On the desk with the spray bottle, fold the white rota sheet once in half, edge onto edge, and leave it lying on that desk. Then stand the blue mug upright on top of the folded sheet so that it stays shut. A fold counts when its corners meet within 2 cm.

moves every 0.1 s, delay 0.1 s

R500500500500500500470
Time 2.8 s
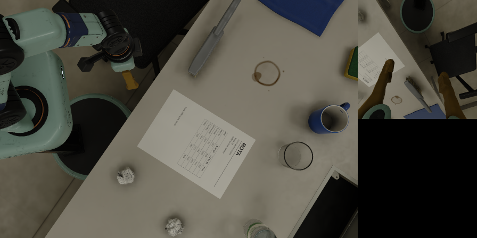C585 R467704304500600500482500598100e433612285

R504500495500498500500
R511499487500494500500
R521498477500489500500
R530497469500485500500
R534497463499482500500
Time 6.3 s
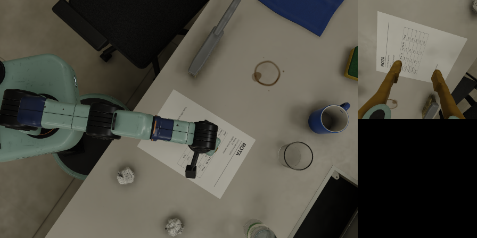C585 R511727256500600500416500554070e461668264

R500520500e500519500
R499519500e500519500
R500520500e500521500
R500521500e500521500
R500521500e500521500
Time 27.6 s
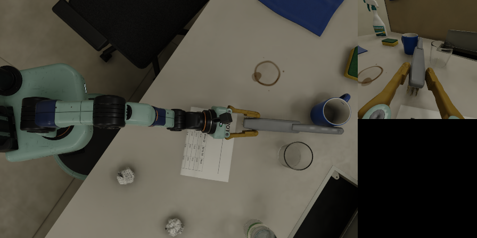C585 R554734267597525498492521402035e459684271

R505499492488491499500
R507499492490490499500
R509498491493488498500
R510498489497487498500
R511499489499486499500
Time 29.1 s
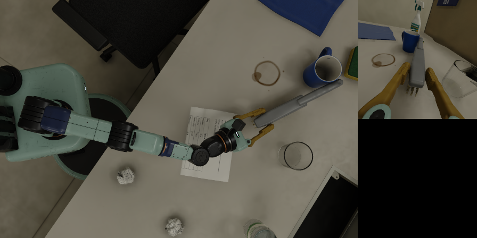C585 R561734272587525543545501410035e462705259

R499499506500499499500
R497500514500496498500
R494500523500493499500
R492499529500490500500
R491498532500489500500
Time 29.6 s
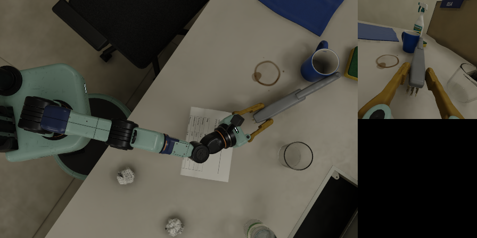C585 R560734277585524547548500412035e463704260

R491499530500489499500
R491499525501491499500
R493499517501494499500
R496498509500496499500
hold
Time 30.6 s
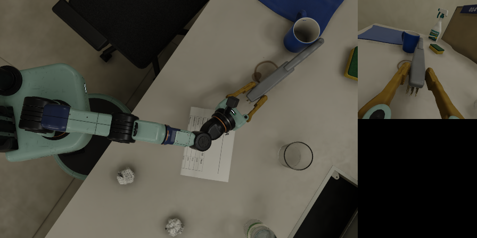C585 R556734292575525561563499422035e463704264

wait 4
R498498494
R497496487
R496490481501500499500
R497481479502500498500
R500463486504501496500
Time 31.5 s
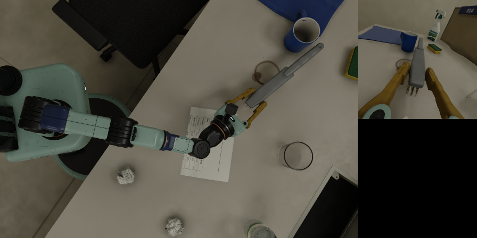C585 R555731286575524561563500423035e463703261

R503448497505501495500
R508446513504503496500
R512455527502505497500
R515469539501508499500
R514481546500509500500
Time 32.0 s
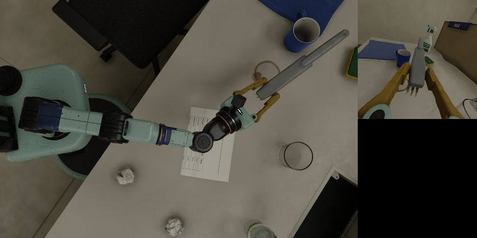C585 R559708291580517557558500419035e461692263

R510488549500509500500
R506491549500509500500
R501493548500510500500
R496495547500509500500
R493498539500507500500
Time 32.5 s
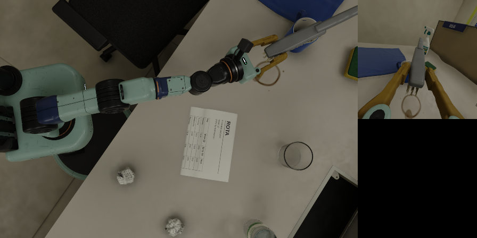C585 R562702316589519541542500409035e460688281

R493500529500505499500
R494501523501504500500
R492502523501504500500
R488502527500505499500e493498519
R484504531500505497500
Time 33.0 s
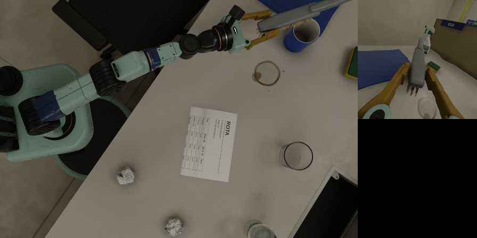C585 R558704331593520531531501405035e457689292

R479504535501506496500
R473511537501507498500
R471516534501507499500
R474523527500506499500
R482529518500504500500
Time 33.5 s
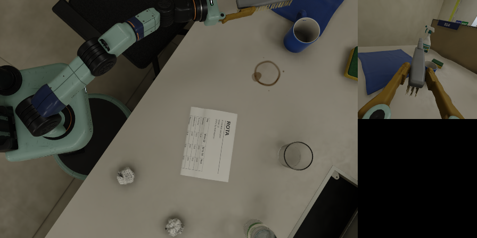C585 R545709349597516518518501402035e450690305

R492533508500501503500
R499535502500500504500
R500535499499500504500
R499532499499500504500
R499525499499500503500
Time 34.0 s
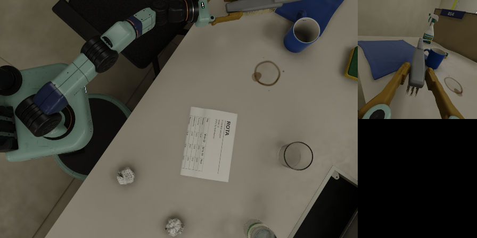C585 R542727352596522515516500401035e449699310

R499516499500500502500
R499507499
hold
hold
R500498497499502499500
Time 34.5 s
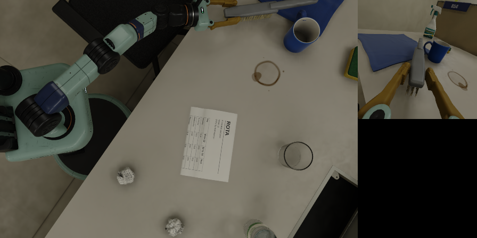C585 R542734352596525515516501401035e450703310

R499498494499505499500
R494499492500509499500
R489499491500511499500
R491499485500512499500
R497499478500512499500
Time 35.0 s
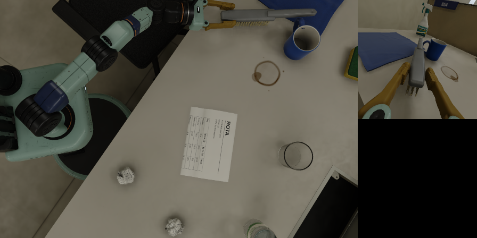C585 R539733348597525502502500400035e448704312

R501499473500513499500
R501499470500513500500
R500499470500513500500
R499498470500513499500
R497499470500514499500
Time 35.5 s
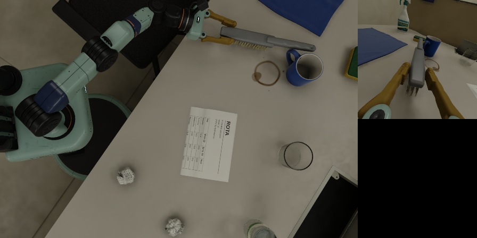C585 R539733334594525479478500402035e448704312

R496499471500513499500
R495499475500511499500
R496499482500508499500
R498499490500505500500
R499499497
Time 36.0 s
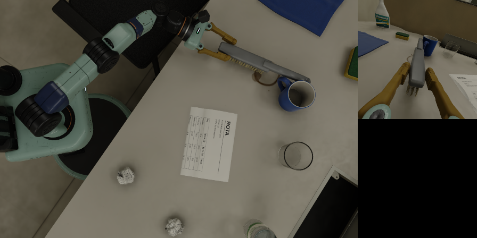C585 R537733321589525461460500408035e449704311

R499499500499500499500
hold
hold
R496498503
R491496508
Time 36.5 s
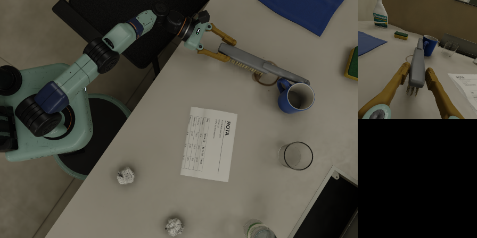C585 R537733321589525461460500409035e449705311

R487485512499500498500
R488471512499500496500
R493455507498500494500
R503444501497499493500
R521449492498495495500
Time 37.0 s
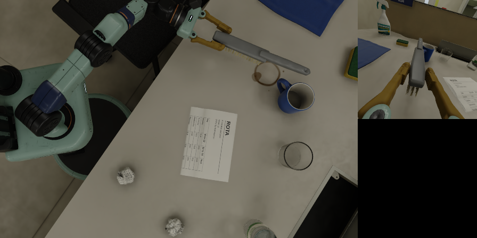C585 R532719326590519460460500408035e446698313

R538461484499491498500
R546472477500489500500
R546479473500488500500
R541483469500487500500
R536485465500487500500
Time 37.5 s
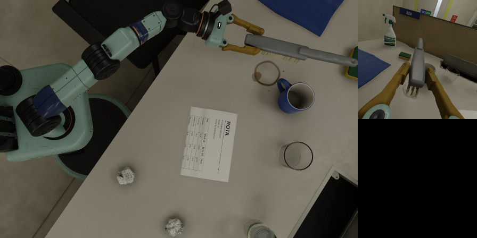C585 R552702316596518477477499403035e452691303

R530488462500488500500
R525491460500488500500
R519494458500489500500
R513497456500489499500
R507500455500489499500
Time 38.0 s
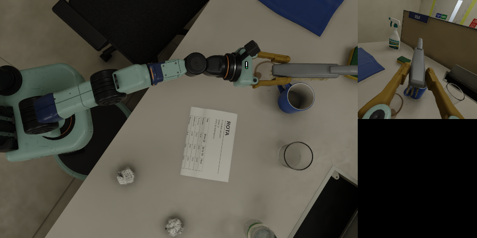C585 R566697295598520501501499400035e458685285

R501503454500490500500
R494505454501492499500
R487507455501492498500
R481509455500492497500
R474513457500492498500
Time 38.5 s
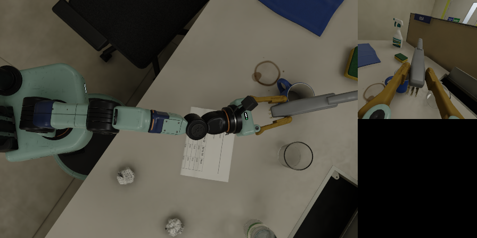C585 R563700271596518520521500402035e457680268

R467515461500492498500
R462518465500492499500
R464523473500494500500
R470529481500495501500
R483534490500497502500
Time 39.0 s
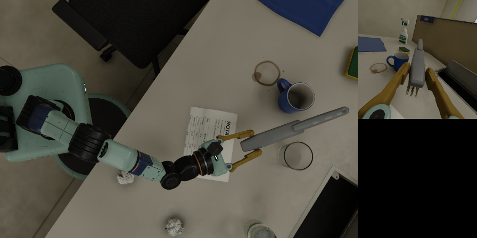C585 R545710253593516534534499406035e450676254

R494536497499499504500
R500537501499500505500
R499536501498500504500
R498530501498500503500
R498521501499500502500
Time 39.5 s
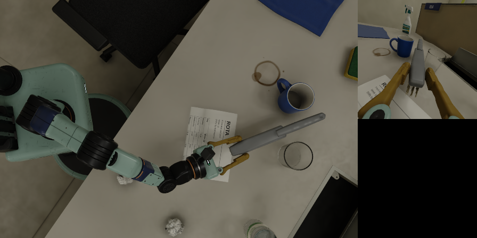C585 R542729251591523535536499407035e453683249

R499511500500500501500
hold
hold
hold
R498499504
R497499507501499500500
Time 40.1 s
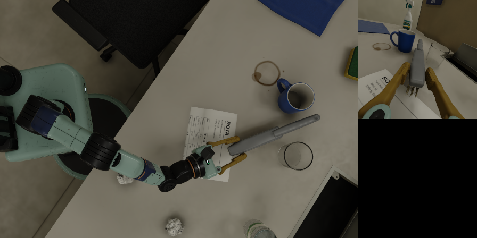C585 R542734251590525535536500407035e454686249

R498498510501496500500
R500499510501493499500
R505499507501490499500
R509499504500487499500
R510499502500487499500
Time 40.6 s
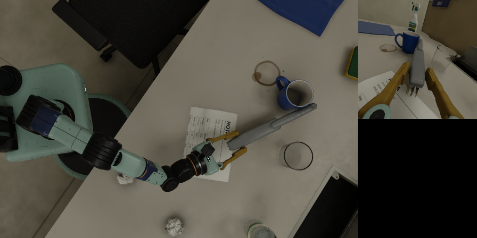C585 R542733256586525544545501411035e455688249

R509499503500489499500
R505499507500491499500
R500499513500492499500
R496499517501492499500
R494498518501492499500
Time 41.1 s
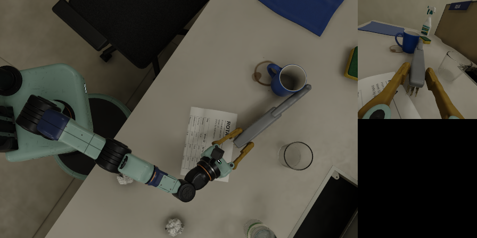C585 R545734259575526561563500422035e458704247

R494498518501493499500
R493499518500493499500
R491499517500492499500
R489499515501491499500
R489499514501491499500
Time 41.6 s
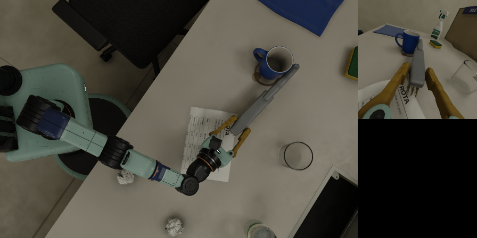C585 R542733269566525570573500431035e459704249

R489499514501492500500
R490499512500493500500
R492499509500495499500
R495499505501497499500
R497499502501498500500
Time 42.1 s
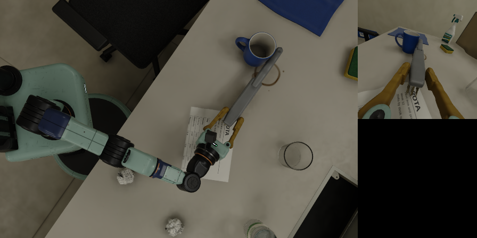C585 R537734275557525579581500442035e459705250

hold
hold
hold
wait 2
R498499501
hold
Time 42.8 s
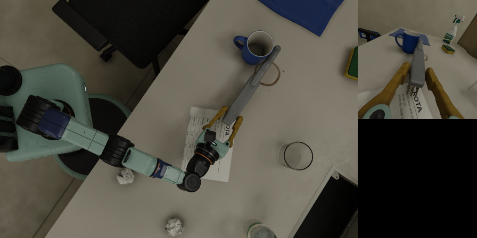C585 R537734276556525579582501442035e459706250

hold
hold
R498498500
R496498496
R493494491
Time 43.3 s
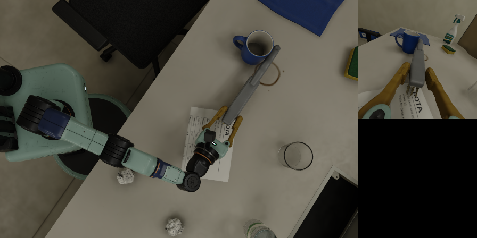C585 R536733276555525579582501443035e459705250

R492481487502500498500
R493465488504500497500
R496451494506500496500
R499446503506499495500
R498460514505499496500
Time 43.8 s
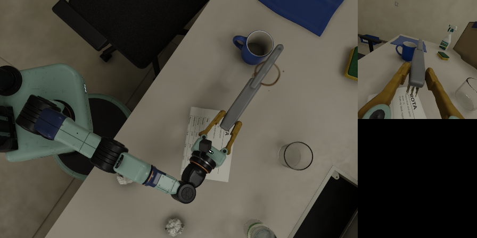C585 R533717271556519581582500443035e457696247

R495479523
R492493528502499499500
R489498531
R487500535500498499500
R484500538
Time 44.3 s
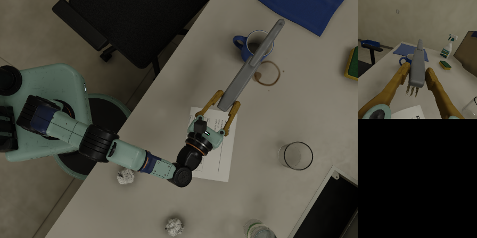C585 R530709285556514582582500443035e454682253

R480499541500498500500
R477499543501497500500
R472500545
R470503543500497500500
R477517532499497501500
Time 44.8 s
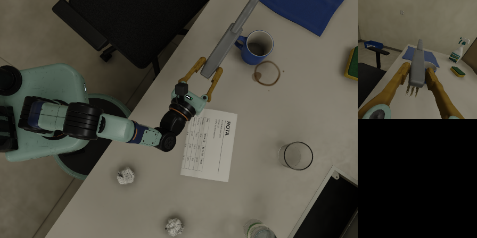C585 R519710307554514583584500445035e449670264

R487534519499498501500
R494545508498499501500
R497547502497499502500
R498541500
R498533499499500501500
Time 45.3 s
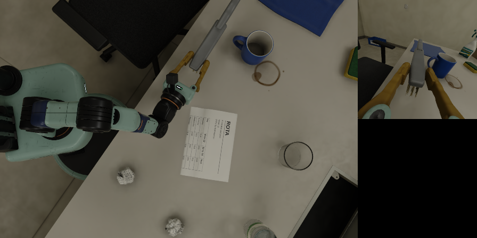C585 R513729315552519584585500447035e453674268

R498522499
R499512499
R499504500499500500500
hold
hold
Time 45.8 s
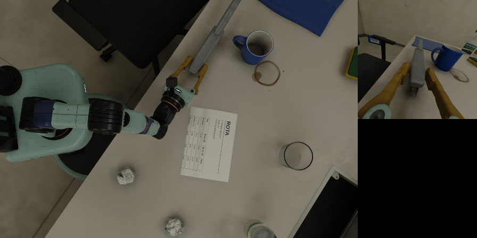C585 R513737315552519583585500447035e458682268

R500501499
R500501499499501501535
hold
hold
hold
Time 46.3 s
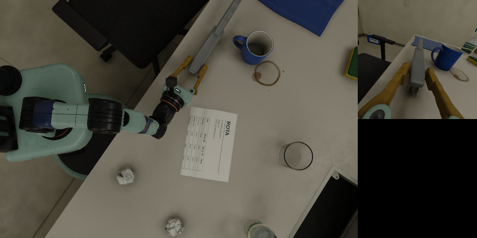C585 R513738314553519583584500446035e458681268

hold
hold
R500499499
R497493494498500501500
R495484488497501502530
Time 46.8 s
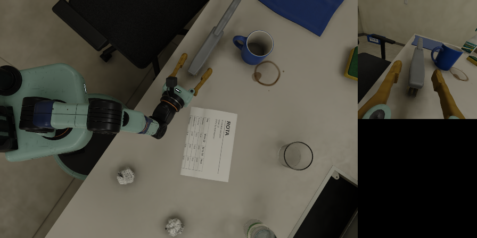C585 R512737314553521583584500446070e457681268

R497473484497507503500
R502466485497513503500
R516469496497518502500
R531475508499521501500
R539479515500521500500
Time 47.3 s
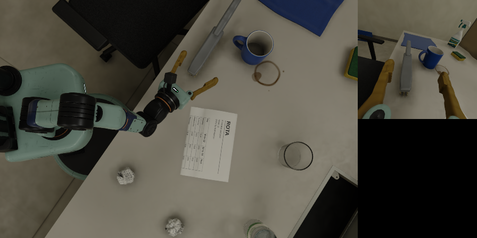C585 R516723309567528568571500430100e447667269

R542480516500519500500
R542485517500517500500
R541491518500515500500
R534501516500511500500
R524508512500508500500
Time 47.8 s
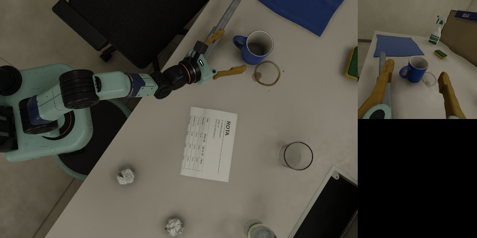C585 R538716318585529545547500412100e447668281

R512508506500505500500
R504503502
hold
R500500500
R501501500
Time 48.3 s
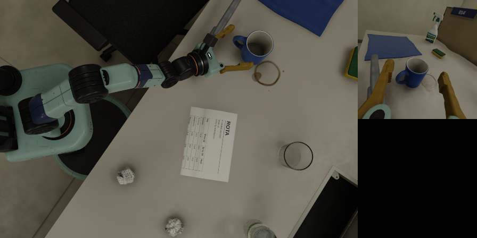C585 R542718320587529540542500409100e450673285

R506505502499500501500
R512510504499501501500
R518516507499502503500
R522520508498503504500
R520518507498503503500
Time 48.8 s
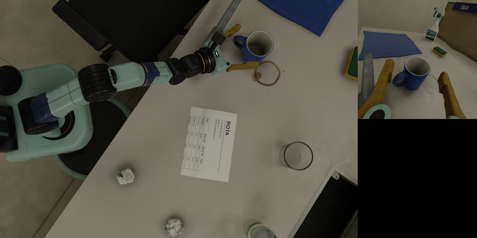C585 R548723322587532538540500408100e454678286

R517515506499503502500
R516512505
R515511505500502500500
R513510504500502500500
R510507503500502500500
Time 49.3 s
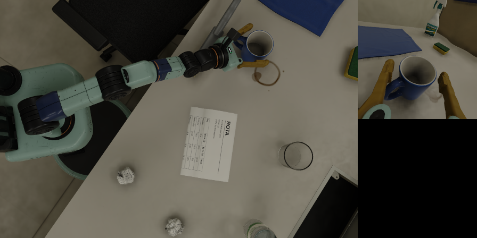C585 R557731325587535533536500407100e459693290

R506505501
R503502500500501500460
R500499499500500500460
R500499499500500500460
hold
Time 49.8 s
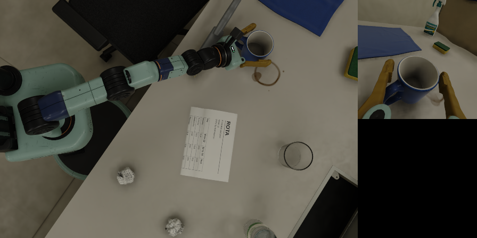C585 R559732326588535532534500406100e461699291

R500500500500500500460
R500502500499500500460
R500502500499500500490
R500502500500500500490
R500502500500500500490
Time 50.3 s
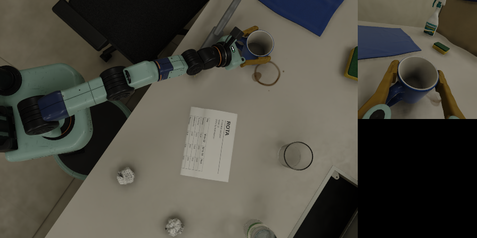C585 R559732326588535532534500406079e461699291

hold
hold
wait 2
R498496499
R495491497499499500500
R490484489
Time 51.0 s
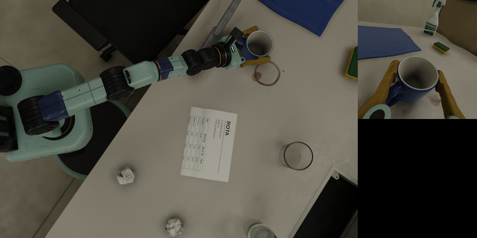C585 R559732326588535532534500406079e460698291

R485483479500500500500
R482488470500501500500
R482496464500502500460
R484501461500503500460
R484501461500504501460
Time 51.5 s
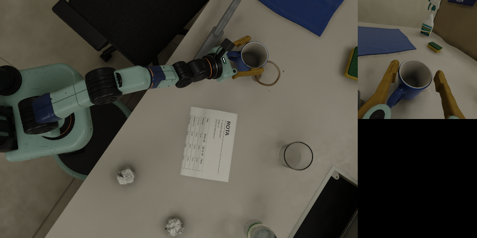C585 R551726314588535531534499406081e456680285

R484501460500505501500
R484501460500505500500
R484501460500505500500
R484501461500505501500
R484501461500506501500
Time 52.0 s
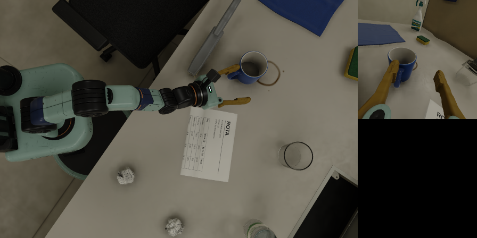C585 R542726294590535525527500404081e451671276

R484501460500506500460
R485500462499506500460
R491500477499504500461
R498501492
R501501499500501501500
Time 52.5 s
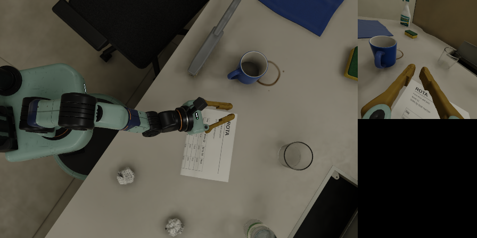C585 R534726276592535517518500402000e447667269

hold
hold
R499500509500498501540
R497501519500495503540
R496502529499493504540
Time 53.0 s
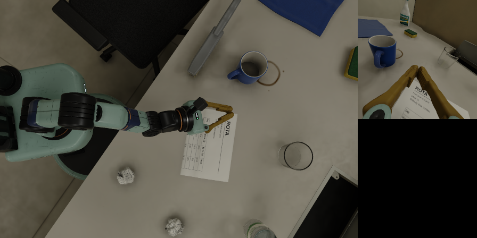C585 R535726277592536517519500402000e447667269

R495503535498491505540
R495502538499490505540
R495502537499491505540
R495502532499492504540
R496502524499494503540
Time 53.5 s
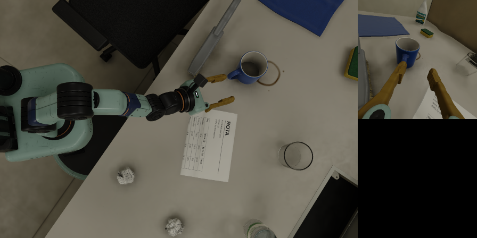C585 R532727294585544529533500406051e446666275

R498501513500496502534
hold
hold
R500500499500500500500
R501501500
